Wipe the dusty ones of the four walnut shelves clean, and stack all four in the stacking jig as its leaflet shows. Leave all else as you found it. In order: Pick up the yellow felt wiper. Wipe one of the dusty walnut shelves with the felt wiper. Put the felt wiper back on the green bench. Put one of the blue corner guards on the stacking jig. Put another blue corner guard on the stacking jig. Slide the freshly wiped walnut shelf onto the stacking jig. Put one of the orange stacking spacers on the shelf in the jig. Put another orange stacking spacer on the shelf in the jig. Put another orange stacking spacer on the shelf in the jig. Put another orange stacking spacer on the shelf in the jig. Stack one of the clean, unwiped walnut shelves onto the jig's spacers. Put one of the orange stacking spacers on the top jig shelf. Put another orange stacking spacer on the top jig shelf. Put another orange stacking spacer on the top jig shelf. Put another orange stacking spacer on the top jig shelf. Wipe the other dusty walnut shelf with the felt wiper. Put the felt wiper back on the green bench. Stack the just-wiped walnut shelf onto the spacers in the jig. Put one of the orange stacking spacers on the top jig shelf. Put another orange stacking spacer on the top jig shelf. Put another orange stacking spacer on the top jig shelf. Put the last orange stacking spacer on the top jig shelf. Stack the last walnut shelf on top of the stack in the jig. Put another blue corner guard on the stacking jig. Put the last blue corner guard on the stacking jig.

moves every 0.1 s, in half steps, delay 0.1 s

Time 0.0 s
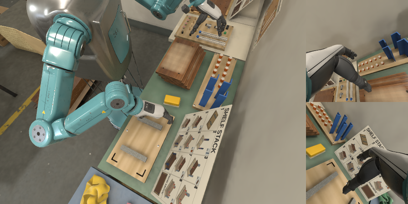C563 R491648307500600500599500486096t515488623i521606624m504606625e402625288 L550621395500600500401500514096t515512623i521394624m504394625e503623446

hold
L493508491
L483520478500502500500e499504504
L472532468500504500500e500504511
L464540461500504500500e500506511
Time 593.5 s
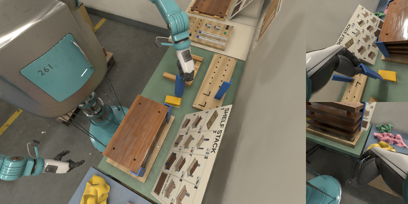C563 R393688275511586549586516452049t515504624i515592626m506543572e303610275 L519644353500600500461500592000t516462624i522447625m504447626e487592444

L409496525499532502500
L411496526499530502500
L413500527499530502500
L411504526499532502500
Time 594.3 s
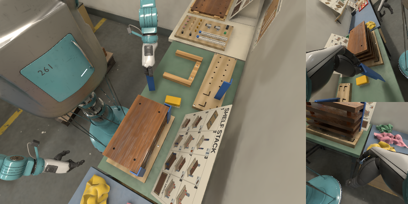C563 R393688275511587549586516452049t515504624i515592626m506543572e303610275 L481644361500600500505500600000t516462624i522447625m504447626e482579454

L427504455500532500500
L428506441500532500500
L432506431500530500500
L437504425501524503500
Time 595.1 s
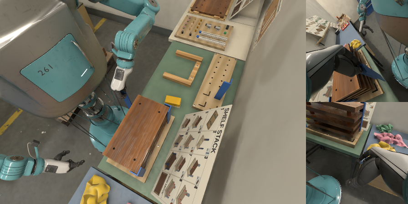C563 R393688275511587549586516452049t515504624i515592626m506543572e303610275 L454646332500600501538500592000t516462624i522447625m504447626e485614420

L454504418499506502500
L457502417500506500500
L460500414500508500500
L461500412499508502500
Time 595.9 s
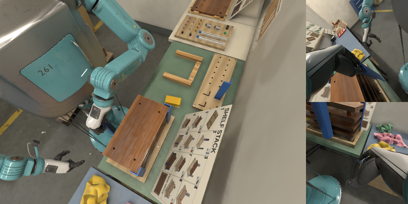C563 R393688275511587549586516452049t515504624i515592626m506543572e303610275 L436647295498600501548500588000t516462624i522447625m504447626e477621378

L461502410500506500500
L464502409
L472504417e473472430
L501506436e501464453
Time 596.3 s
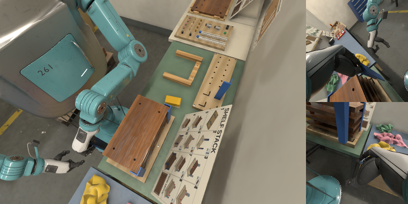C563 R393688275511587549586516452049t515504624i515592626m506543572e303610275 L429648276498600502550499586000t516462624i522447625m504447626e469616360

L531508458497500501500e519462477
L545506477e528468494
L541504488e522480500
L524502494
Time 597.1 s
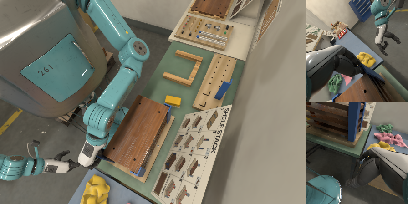C563 R393688275511587549586516452049t515504624i515592626m506543572e303610275 L437649270497600501550500586000t516462624i521447625m504448625e474610357

L506502502
L507502503
L509502504
L509504504
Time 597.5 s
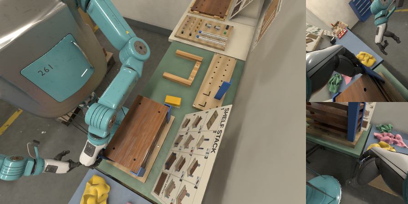C563 R393688275511587549586516452049t515504624i515592626m506543572e303610275 L438650270497600501550501586000t516462624i521447625m504448625e474610357

L507504505
L505504504
hold
hold
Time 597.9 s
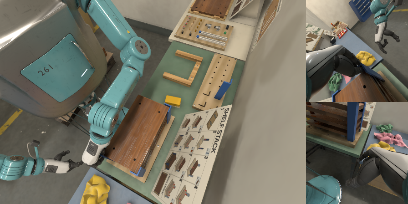C563 R393688275511587549586516452049t515504624i515592626m506543572e303610275 L439650271497600501550501586000t516462624i521447625m504448625e475610358

hold
L502500501
L504500500501504498500t500490496
L505498498
L501498498500504500500
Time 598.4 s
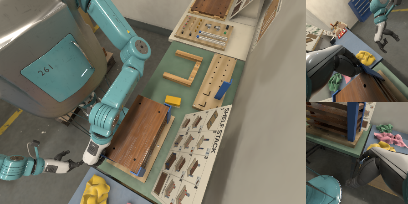C563 R393688275511587549586516452049t515504624i515592626m506543572e303610275 L440650271498600501552500586000t516462624i521447625m504448625e475610358

L500500500
hold
hold
L500502500
hold
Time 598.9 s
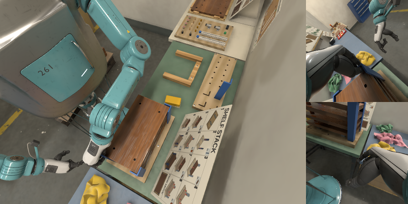C563 R393688275511587549586516452049t515504624i515592626m506543572e303610275 L440650271498600501553500585000t516463624i521447625m504448625e475610358

L500502500
L500502500
L498504499
hold
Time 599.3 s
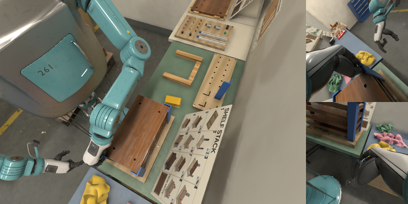C563 R393688275511587549586516452049t515504624i515592626m506543572e303610275 L440651271498600501553500585000t516463624i521447625m504448625e475610358

L499502502
L499502502
L500504500
L500506500
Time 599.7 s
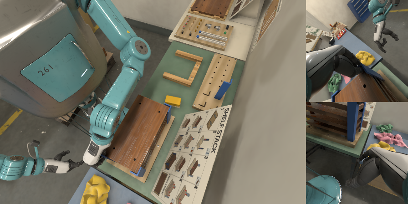C563 R393688275511587549586516452049t515504624i515592626m506543572e303610275 L440652271498600501553500585000t516463624i521447625m504448625e475610358

L502506501
L502506501
L502506501
L501506498
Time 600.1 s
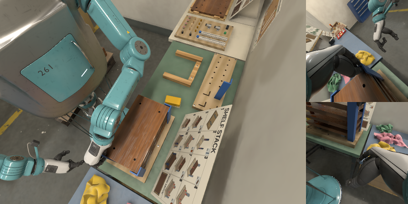C563 R393688275511587549586516452049t515504624i515592626m506543572e303610275 L440653271498600501553500585000t516463624i521447625m504448625e474611358

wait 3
L500502500t500495498i500503499m500502499
L500504500t500501500i500501500m500501500
Li500499500m500499500
Lt500501500i500498500m500498500
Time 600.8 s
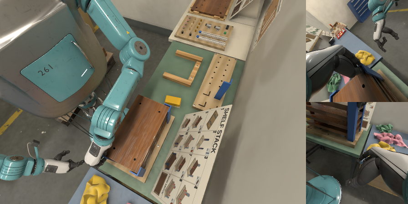C563 R393688275511587549586516452049t515504624i515592626m506543572e303610275 L440654271498600501553500585002t516464624i521446626m504447626e474611358

Lt500502500i500498500m500497500
Lt500503500i500497500m500497500
Lt500505501i500497500m500497500
Lt500505501
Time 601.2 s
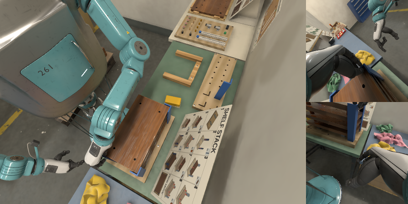C563 R393688275511587549586516452049t515504624i515592626m506543572e303610275 L440654271498600501553500585007t516465624i521443625m504444625e474611358

Lt500505501i500499500
hold
Lt500505501
L501498503
L501490503t499504500
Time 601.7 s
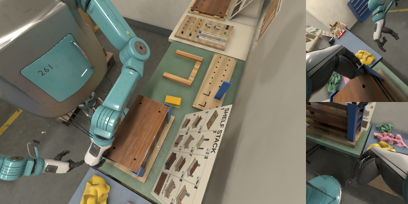C563 R393688275511587549586516452049t515504624i515592626m506543572e303610275 L440654271498600501553500585012t516469624i521442625m504443626e474611358

L499480502
L501472503500498500500t499498500i500499500m500497500
L514476514500490500500t500496500i500498500
L532484529499482497500t500496500
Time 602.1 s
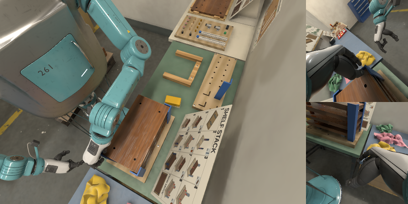C563 R393688275511586549586516452049t515504624i515592626m506543572e303610275 L441649272498600501550500587013t516469624i521441625m504440625e476610359

L551488547499472497500
L563486558499466497500
L568486562501464498500t499500500
L570490563501466498500
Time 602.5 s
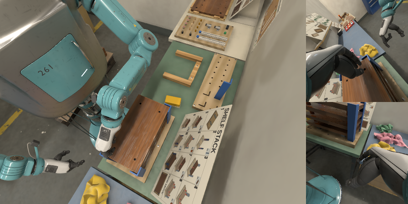C563 R393688275511586549586516452049t515504624i515592626m506543572e303610275 L453646284500600500529500596012t516466624i521440625m504440626e484612373

L574496564500468500500
L575500567500468500500
L575500567500468500500
L575500567502470501500
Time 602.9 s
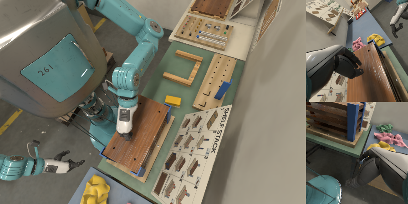C563 R393688275511586549586516452049t515504624i515592626m506543572e303610275 L467645296500600499508501600012t515466624i521440625m504440626e488613386

L577500568502470501500
L578498566500468500500e514482576
L580498567500468500500
L582498565503470499500
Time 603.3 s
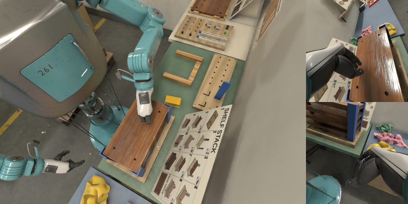C563 R393688275511586549586516452049t515504624i515592626m506543572e303610275 L484645310500600499485501599012t515466624i521440625m504440626e491611403

L581502563503470499500
L580502560500470500500
L581500558500470500500
L581498552500472500500
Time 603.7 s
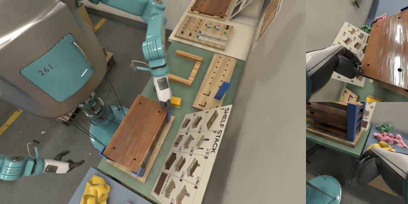C563 R393688275511586549586516452049t515504624i515592626m506543572e303610275 L503645325500600500461500592012t515466624i521440625m504440626e492605420

L585498545500472500500
L589502542500474500500
L593504542501474498500
L594504544501474498500
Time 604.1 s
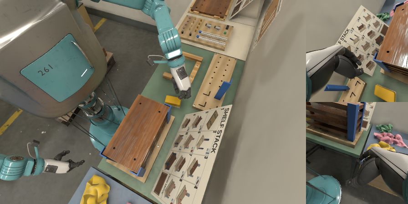C563 R393688275511587549586516452049t515504624i515592626m506543572e303610275 L522645335500600500443500582012t515466624i521440625m504440626e492602426

L593504544500474500500
L589506542500474500500
L589506540501474498500
L594504540501474498500
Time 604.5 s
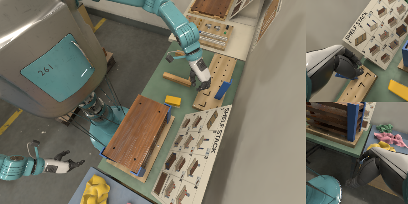C563 R393688275511587549586516452049t515504624i515592626m506543572e303610275 L542646344500600500429500570012t515466624i521440625m504440626e493600426

L594502540501474498500
L591504537500474500500
L589510530501476498500
L588516523501478498500
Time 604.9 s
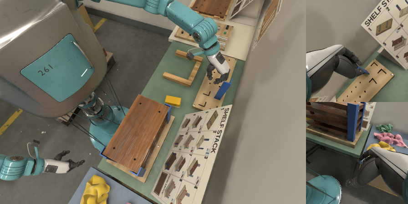C563 R393688275511587549586516452049t515504624i515592626m506543572e303610275 L562648351499600500417500555012t515466624i521440625m504440626e495600421

L586518511501482498500
L582518503501486498500
L565516499501490498500
L543510499501494498500
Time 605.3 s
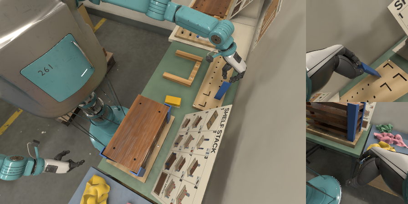C563 R393688275511587549586516452049t515504624i515592626m506543572e303610275 L577651353499600500412499547012t515466624i521440625m504440626e498599410

L522504500
L509500499501498498500
hold
hold
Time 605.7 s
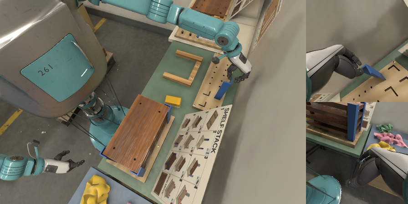C563 R393688275511587549586516452049t515504624i515592626m506543572e303610275 L581652353500600500410500544012t515466624i521440625m504440626e499597403

L495502496
L494504493
L494508493
L496512494
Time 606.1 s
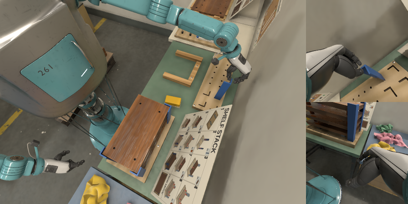C563 R393688275511587549586516452049t515504624i515592626m506543572e303610275 L580653352500600500410500544012t515466624i521440625m504440626e499598403

L499514497
L500514500
L500510500
L500508500
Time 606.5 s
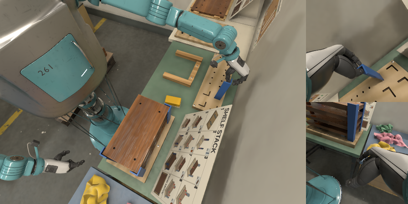C563 R393688275511587549586516452049t515504624i515592626m506543572e303610275 L580655352500600500410500545012t515466624i521440625m504440626e498598402

hold
hold
hold
Lt500496500i500505500m500506500
hold
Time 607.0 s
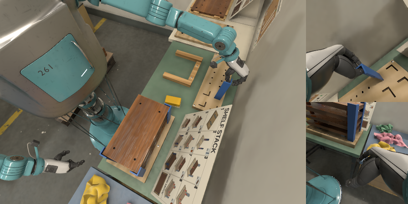C563 R393688275511587549586516452049t515504624i515592626m506543572e303610275 L580656352500600500410500544012t515466624i521440625m504440626e498599402

Li500506500m500506500
Lt500496501i500506500m500506500
Lt501500500i500502500m500501499
Lt501495498i499502498m500501498
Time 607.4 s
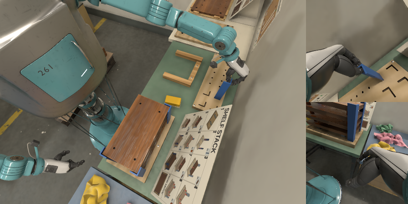C563 R393688275511587549586516452049t515504624i515592626m506543572e303610275 L580656352500600500410500544003t515464625i522446626m504446626e498599402

Lt501491496i499504497m501502498
Lt501489496i499505497m501503498
Lt500491497
Li500506498m500504498
Lm500504499
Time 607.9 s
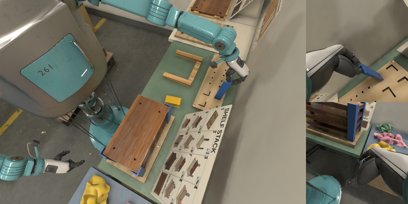C563 R393688275511587549586516452049t515504624i515592626m506543572e303610275 L580656352500600500410500544001t515462624i521446625m504446625e498599402

hold
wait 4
L500496500
L501492498
L503486499
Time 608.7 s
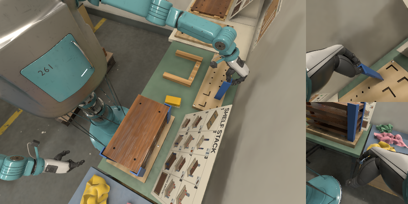C563 R393688275511587549586516452049t515504624i515592626m506543572e303610275 L580655352500600500410500544001t515462624i521446625m504446625e498598402

L502484501
L500480500
L498478499
L498476499
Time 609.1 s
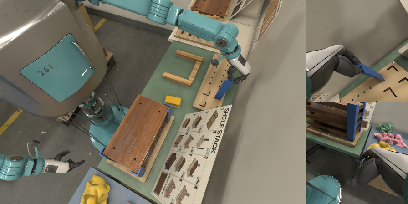C563 R393688275511587549586516452049t515504624i515592626m506543572e303610275 L580651352500600500410500544001t515462624i521446625m504446625e499597403

L500476500e506486513
L495476502e504488519
L487478506
L479482509
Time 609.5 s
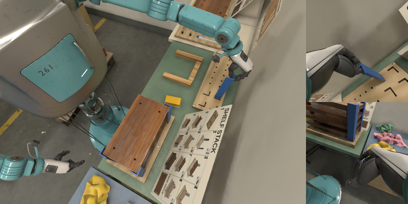C563 R393688275511587549586516452049t515504624i515592626m506543572e303610275 L579646352500600500410500544001t515462624i521446625m504446626e500596407

L477486509
L485492507
hold
hold
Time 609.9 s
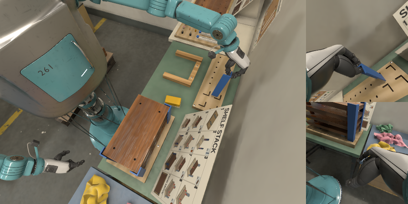C563 R393688275511587549586516452049t515504624i515592626m506543572e303610275 L576644354500600500410500544001t515462624i521446625m504446625e499596411

hold
L487498501500510500500
L474498505500520500500
L462498509498528499500
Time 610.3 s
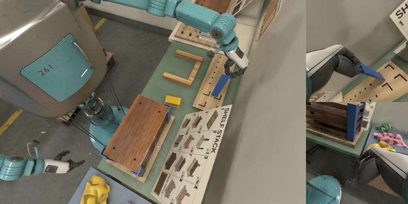C563 R393688275511586549586516452049t515504624i515592626m506543572e303610275 L573644354500600501414500551001t515462624i521446625m504446626e498596414

L452496509497534501500
L447496510499538502500
L448496508500540500500
L448496506500540500500
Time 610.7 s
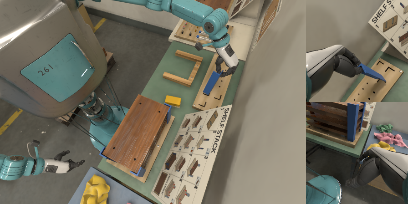C563 R393688275511586549586516452049t515504624i515592626m506543572e303610275 L563643356501600500430501572001t515462624i521446625m504446625e495596425

L450496507499538502500
L450496509499538502500
L450498509499540502500
L450498509499540502500
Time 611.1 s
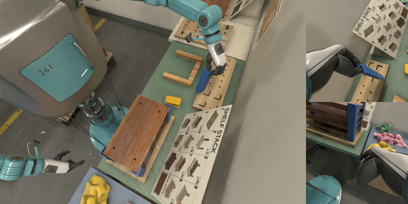C563 R393688275511586549586516452049t515504624i515592626m506543572e303610275 L552643358500600500454501589001t515462624i521446625m504446626e493595432

L450496507499538502500
L451496505502538501500
L450498502502540501500
L448498502499540502500
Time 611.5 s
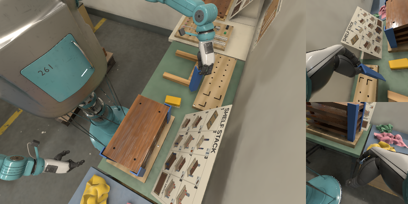C563 R393688275511587549586516452049t515504624i515592626m506543572e303610275 L541642359500600500481500598001t515462624i521446625m504446625e491593436

L449500500499538502500
L447500499500538500500
L447502499500538500500
L449502498499538502500
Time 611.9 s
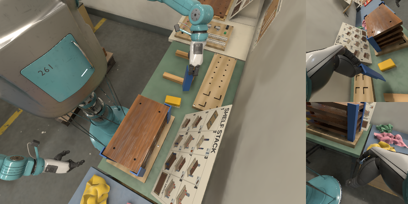C563 R393688275511587549586516452049t515504624i515592626m506543572e303610275 L530642359501600499509501600001t515462624i521446625m504446626e490593438

L449504498501540503500
L448502497500540500500
L446500496500538500500
L446498496500538500500e503498497
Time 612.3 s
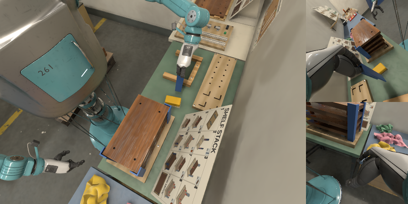C563 R393688275511587549586516452049t515504624i515592626m506543572e303610275 L519643358500600499537500593001t515462624i521446625m504446625e490594437

L446498496499538502500e505498493
L449498498502538501500
L451500499502538501500
L456502498500540500500
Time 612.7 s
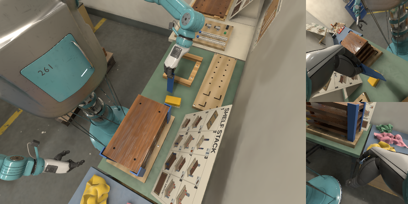C563 R393688275511587549586516452049t515504624i515592626m506543572e303610275 L507642358500600500562500579001t515462624i521446625m504446626e491595436

L458504497499540502500t501491497i499505499m500504498
L459502495499538502500
L461502496500538500500
L463502497500538500500
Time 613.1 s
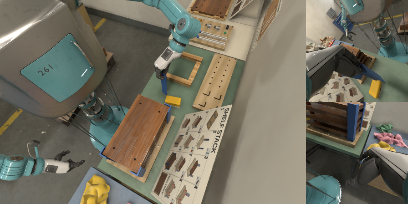C563 R393688275511587549586516452049t515504624i515592626m506543572e303610275 L500643357500600499580501560001t515462624i521446626m504446625e491596433

L463502497500538500500
L460502498500538500500
L460504500502538501500
L462502498500538500500
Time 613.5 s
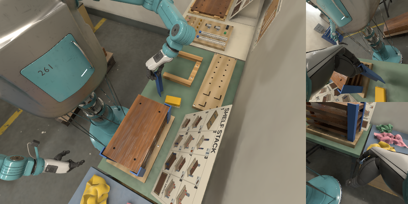C563 R393688275511587549586516452049t515504624i515592626m506543572e303610275 L490644357500600499595501532001t515462624i521446626m504446625e493599427

L463502497500538500500
L460502498500538500500
L460504498500540500500
L462504492500540500500
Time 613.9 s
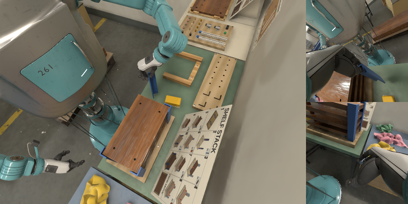C563 R393688275511587549586516452049t515504624i515592626m506543572e303610275 L482644356500600499600500504001t515462624i521446626m504446625e493602422

L464504488500538500500
L465504485499538502500e513496460
L465506485499538502500e520482458
L468506483499538502500e517484455
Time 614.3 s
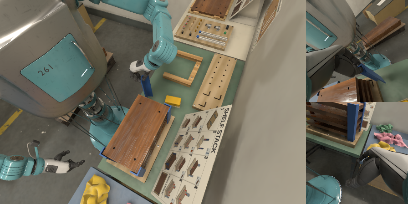C563 R393688275511587549586516452049t515504624i515592626m506543572e303610275 L475645353499600499597501475001t515462624i521446626m504447625e496602413

L468508482499536502500e511490453
L476508474499530502500e509488448
L484506464499522502500e510486446
L494506459e508486450
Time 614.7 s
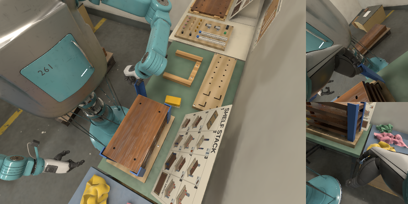C563 R393688275511587549586516452049t515504624i515592626m506543572e303610275 L470647349498600499589502455001t515462624i521446626m504447625e497600405

L500506461e505492459
L503504475500500500500
hold
hold
